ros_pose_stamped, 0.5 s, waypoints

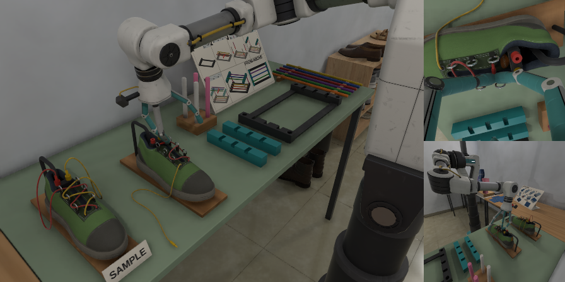R 547 -50 932, 4 -22 -97, 66 -73 20, 65, tips 0 -4 199, 5 2 199, -92 53 195. Camera -10 487 1419, 51 -67 -54, -80 -61 1
pose: {position: {x: 0.5467, y: -0.0496, z: 0.9322}, orientation: {x: 0.930, y: 0.351, z: -0.019, w: 0.112}}
gripper: {position: 0.0646}
thumb: {thumb_x: 0.0000, thumb_y: -0.0040, thumb_z: 0.1986}
index: {index_x: 0.0050, index_y: 0.0025, index_z: 0.1990}
middle: {middle_x: -0.0923, middle_y: 0.0533, middle_z: 0.1953}

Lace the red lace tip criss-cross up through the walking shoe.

pose: {position: {x: 0.5505, y: -0.0453, z: 0.9317}, orientation: {x: 0.930, y: 0.351, z: -0.019, w: 0.112}}
gripper: {position: 0.0640}
thumb: {thumb_x: 0.0000, thumb_y: 0.0019, thumb_z: 0.1967}
index: {index_x: -0.0016, index_y: -0.0063, index_z: 0.1951}
middle: {middle_x: -0.0928, middle_y: 0.0534, middle_z: 0.1951}
